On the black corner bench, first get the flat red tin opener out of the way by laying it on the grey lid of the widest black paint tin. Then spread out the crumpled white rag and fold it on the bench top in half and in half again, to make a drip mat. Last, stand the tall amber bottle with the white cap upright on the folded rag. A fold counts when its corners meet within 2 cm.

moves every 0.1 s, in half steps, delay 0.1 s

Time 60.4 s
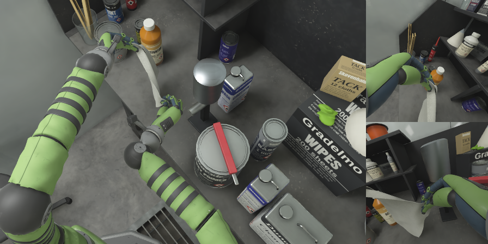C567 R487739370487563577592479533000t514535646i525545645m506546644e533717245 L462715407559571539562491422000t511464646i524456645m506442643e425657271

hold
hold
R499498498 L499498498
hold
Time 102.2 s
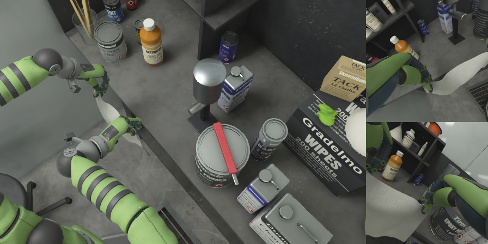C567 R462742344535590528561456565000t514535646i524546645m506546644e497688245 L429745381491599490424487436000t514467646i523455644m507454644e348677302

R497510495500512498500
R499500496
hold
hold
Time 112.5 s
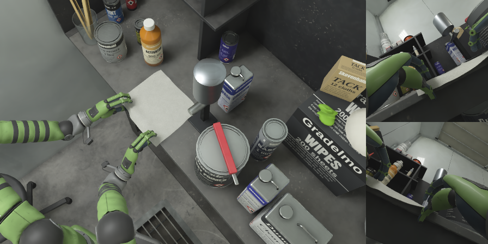C567 R472791356565524572516403518045t515511646i523570644m506571644e458723266 L445791391574548546459588475044t515489647i523430644m506429644e327727326

hold
Rt500502500i500497500m500497500 L497496495t500498500i500503500m500503500
Rt500505500i500495500m500495500 L496496493t500496500i500505500m500505500
R499498496m500495500 L496496493t500496500m500505500
Rt500505500i500495500m500495500 L496496493t500496500i500505500m500505500
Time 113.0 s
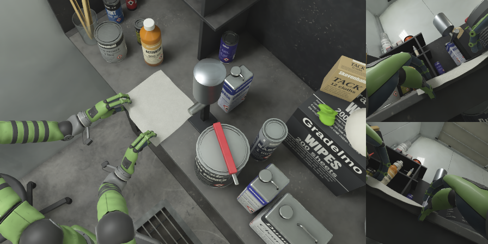C567 R472791356565524572516403518038t515514646i523566644m506567644e459723265 L445791391574548546459588475038t515486647i523433644m506433644e327727326

Rt500505500i500495500m500495500 L496496493t500495500i500505500m500505500
R499498496t500505500i500495500m500495500 L494496492t500495500i500505500m500505500
R497498495t500505500i500495500m500495500 L496498493t500495500i500505500m500505500
Rt500505500i500495500m500495500 L496498493t500495500i500505500m500506500
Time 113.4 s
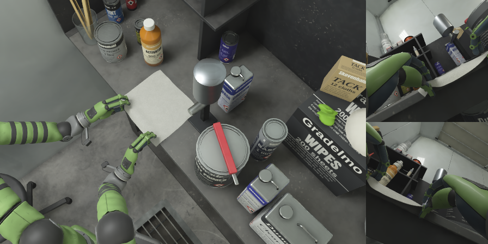C567 R472791356565524572516403518025t515520647i523560644m506561644e458723265 L444790390574548546459588475027t515481647i523439644m506439644e327726325

Rt500505500i500495500m500495500 L496498493t500495500i500505500m500506500
Rt500505500i500495500m500495500 L494496492t500495500i500505500m500506500
Rt500505500i500495500m500495500 Lt500495500i500505500m500506500
Rt500505500i500495500m500495500 Lt500495500i500505500m500506500
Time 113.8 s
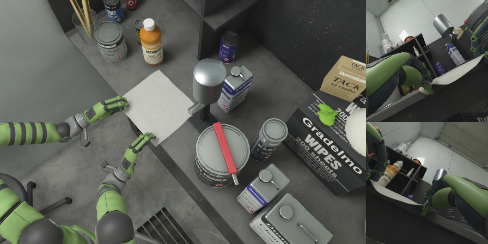C567 R471791356565524572516403518013t515526647i523554644m506554644e458723265 L443790389574548546459588475015t515475647i523446644m506446644e326726324

Ri500495500m500495500 Lt500495500i500505500m500507499
Rt500504500i500494500m500495500 Li500505500m500507499
R499500498i500496499m500494499 Lt500496500i500506500m500507499
Rt500504499i499498498m500494499 Li499507499m499502498
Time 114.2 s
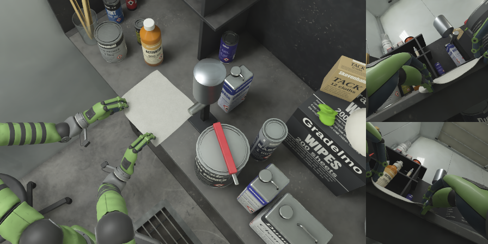C567 R471790356565524572516403518007t515528647i524551645m506550645e458723265 L443790389575548546459588475007t515471647i524450645m507450645e326726324

Ri499499498m500493499 Lt500496499i499503499m499501498
Rt500505500m500498499
Rt500505499 Lt500495499
Ri500498499 Lt500499500i499505498
Rt500505499 Lt500494500i498508497m500504499
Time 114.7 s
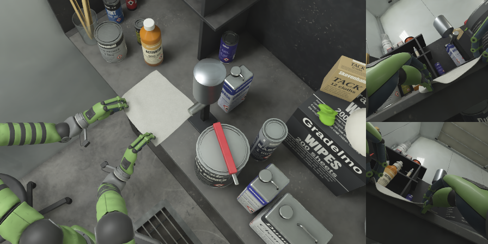C567 R471790356565524572516403518004t516533646i523553645m506550645e458723265 L443790389575548546459588475004t515468646i524449645m506449644e326726324

Rt499503500i499495499m500495498 Lt501488499i497512495m500506497
Rt500508500i498491497m500493497 Lt501484499i497513494m500507497
Rt500514499i498488495m499491496 L500502498
Rt501515498i498488495 Li497512495
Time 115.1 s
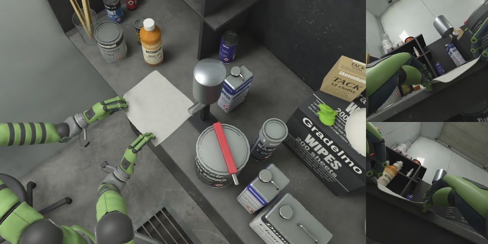C567 R471790356565524572516403518002t515534646i523554645m507549645e458723265 L443790389575548546459588475002t515468646i524451645m506450644e326726324

hold
Lt501484499
Ri497488495m500491496
Rt501514499
R502492499495502503500 L504490501497500505500
R502474499489502510500 L506474501491498512500
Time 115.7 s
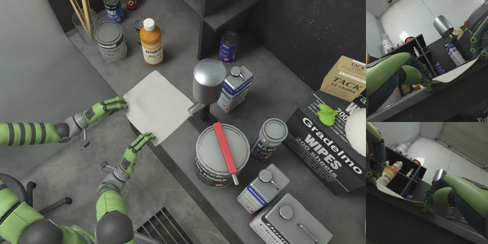C567 R471790356565524572516403517000t515536646i523553644m506549645e458723265 L442790389575548546459588475002t515468646i524452645m506450644e326726324

R506452501483504516500 L509454504484498523500e537392483
R507436504479504519500t501512499i499491497m499492497 L511438505481496528500e556360473
R511428507476506523500t501510499i499493498m499493497 L513428505478496532500
R513428507474506522500t501511499i499493497 L515428508475494533500
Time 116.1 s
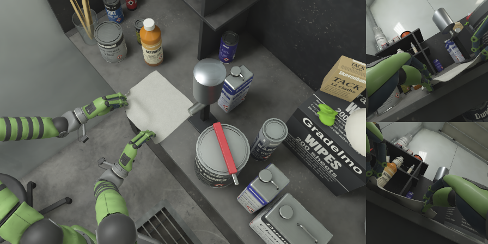C567 R472784356564536568525407526000t515535646i523550644m506549645e462713262 L443784390568560542449580467002t515468646i524452645m506451644e332709321

R514430510474506522500t501513499i498492497m500493496 L518430511475494533500
R516432512476506523500t501515499i498492496 L522432512477494533500
R516438512478504521500t501516498i498491496m500492496 L519440513480496530500e567420461
R514448510481504518500 L518450511483496525500e542452473
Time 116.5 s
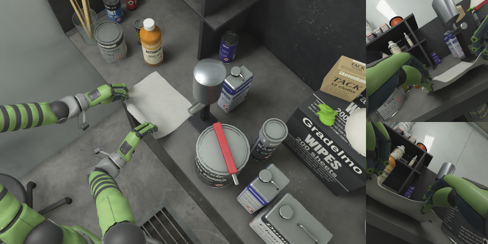C567 R474772358560555558539417539000t515534646i523550644m506548645e470699255 L446772392551579533435561454002t515468646i524452645m506451644e347684312

R507464506489502512500 L509466506488496516500e518480486
L503482503e503494495
R500494498 L500492500500500502500
R501498496500500500500 L500496498
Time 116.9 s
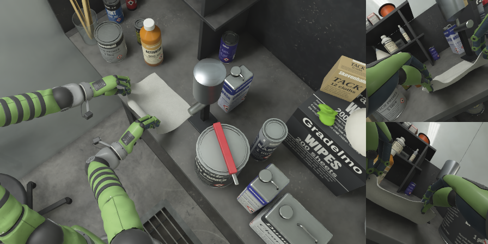C567 R476766360556565551547424545000t515534646i523550644m506548645e474693252 L448766393540588526430548447002t515468646i524452645m506451644e353677308

hold
L499498496
hold
hold
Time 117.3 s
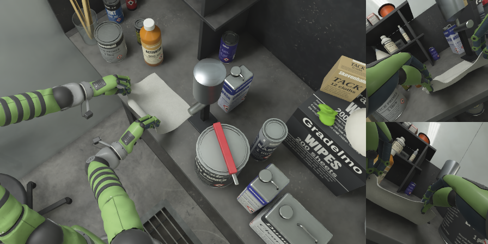C567 R476766360556565551547424545000t515534646i523550644m506548645e474693252 L448766393540588527430548448002t515468646i524452645m506451644e353677308

hold
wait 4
Le482514506
Le471526507
Le465532510
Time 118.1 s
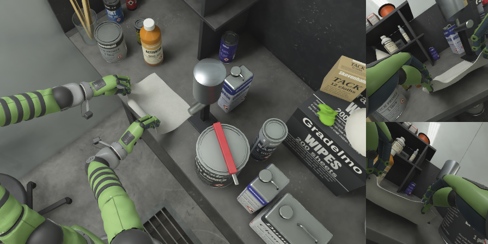C567 R476766360556565551547424545000t515534646i523550644m506548645e474693252 L448766393540587527430548448002t515468646i524452645m506451644e352678308

R505498503497500503500 L505496503497498503500e467536516
R517496513492502508500 L517496513491498512500
R532496527484504513500 L534496527487498519500
R544496540479504517500 L544496540481496526500
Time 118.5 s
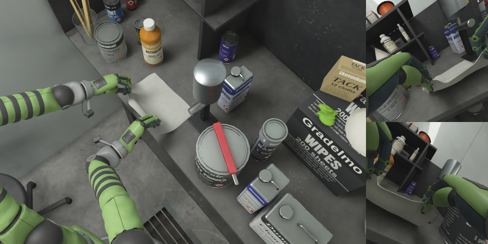C567 R477766361554568550549426547000t515534646i523550644m506548645e476693252 L449766394538589525429545446002t515468646i524452645m506451644e346685311

R550500548476504523500 L550498546478494532500
R556506549475506525500 L554504547475494533500
R558514550475506525500 L558514550477496533500
R559524552476506523500 L557524551478496532500e592550593
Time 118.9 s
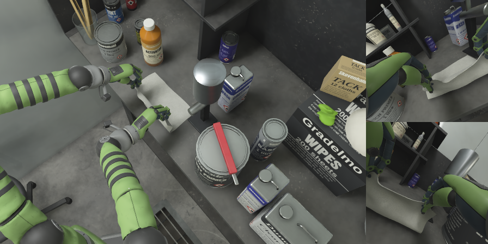C567 R485767369546581537559441555000t515534646i523550644m506548645e482697254 L457767402520597512424523439002t514468646i524452645m506450644e349697328

R559532552478504521500 L555534551480496530500e595556588
R553538551481504518500 L552538548483496527500e596556576
R549538543486502513500 L549538543488496522500
R546538538489502510500 L544538538492496515500
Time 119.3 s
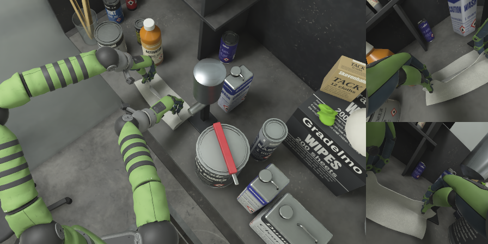C567 R495773378535591523568459560000t515534646i523550644m506548645e487708260 L467773411500600498423499436002t514468646i524452645m506450644e367707344

R541534533 L537536532496498509500
R536534530497502503500 L532534529499500506500
R529530524 L527528523499500504500
R524522518 L522520518
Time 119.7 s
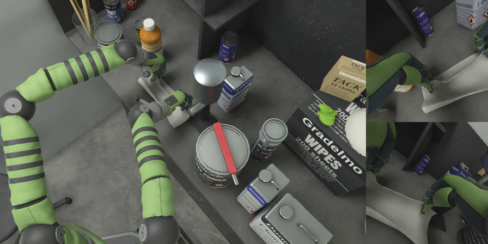C567 R503781385531594517571465561000t515534646i523550644m506548645e487720265 L474781418493599493424490435002t514468646i524452645m506450644e380714351

R516514510 L514512512
R508506502
L500502500
hold
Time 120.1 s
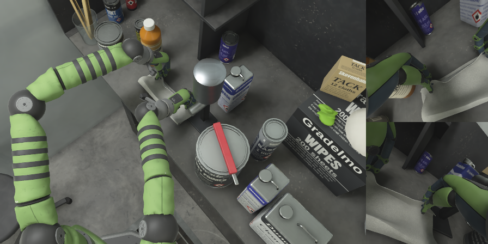C567 R506784388531594517572466561000t515534646i523550644m506548645e486727267 L477784421492599493425489435002t514468646i524452645m506450644e385718354

hold
R506498501 L507496504
R511498507 L512496509
L513498507
